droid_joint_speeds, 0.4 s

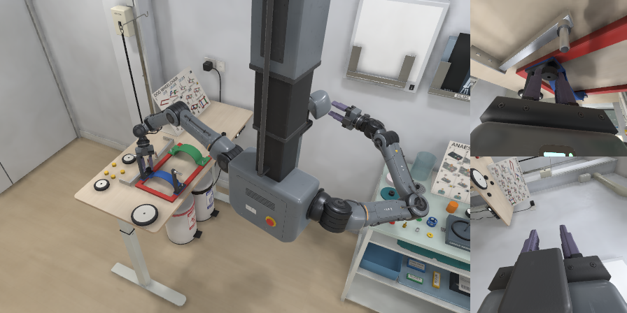R joints 75 40 -52 106 -28 22 -1, 512 28 1335, 9 99 6, 2 -6 100, 44. L joints -4 111 -84 62 -50 67 -75, -53 760 939, -29 -41 -87, 82 -57 0, 29. Torso joints 387. Base. Camera -818 -484 2228, 58 48 -66, 63 -77 -1

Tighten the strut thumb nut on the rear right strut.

[0.00, 0.00, 0.00, 0.00, 0.00, 0.00, 0.00, 0.53, 0.06, -0.01, -0.06, -0.03, 0.02, 0.06, 0.09, 0.76, 0.000, 0.000, 0.000, 0.000]
